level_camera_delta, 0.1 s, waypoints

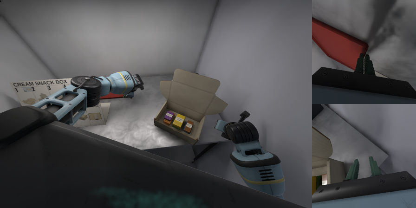R 368 522 270, 29 81 51, 87 0 -49, 30. L -243 577 571, -58 79 19, 10 30 -95, 4. Base. Head 18 50. Camera 603, 0 76 64, 100 0 0

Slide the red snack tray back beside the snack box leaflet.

R499500501501500500500 L466504496499498506496 B499500500 E496501
